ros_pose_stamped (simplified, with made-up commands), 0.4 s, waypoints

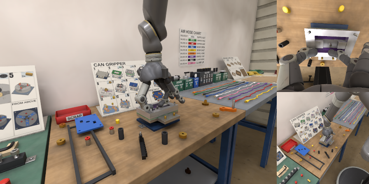R 525 53 71, 0 -2 -100, 4 -100 2, 30, tips 0 -28 158, 30 125 157, 0 26 160, -30 119 162. Base. Camera 153 340 241, 85 -48 -22, -50 -86 -6
pose: {position: {x: 0.5250, y: 0.0534, z: 0.0714}, orientation: {x: 1.000, y: 0.019, z: 0.000, w: 0.011}}
gripper: {position: 0.0304}
thumb: {thumb_x: 0.0000, thumb_y: -0.0279, thumb_z: 0.1583}
index: {index_x: 0.0303, index_y: 0.1246, index_z: 0.1570}
middle: {middle_x: 0.0000, middle_y: 0.0257, middle_z: 0.1600}
ring: {ring_x: -0.0303, ring_y: 0.1187, ring_z: 0.1622}
base: {forward: 0.0000, left: 0.0000, turn_left: 0.000}

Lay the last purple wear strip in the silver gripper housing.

pose: {position: {x: 0.5242, y: 0.0549, z: 0.0846}, orientation: {x: 1.000, y: 0.019, z: 0.000, w: 0.012}}
gripper: {position: 0.0296}
thumb: {thumb_x: 0.0000, thumb_y: -0.0279, thumb_z: 0.1573}
index: {index_x: 0.0303, index_y: 0.1249, index_z: 0.1569}
middle: {middle_x: 0.0000, middle_y: 0.0262, middle_z: 0.1598}
ring: {ring_x: -0.0303, ring_y: 0.1243, ring_z: 0.1565}
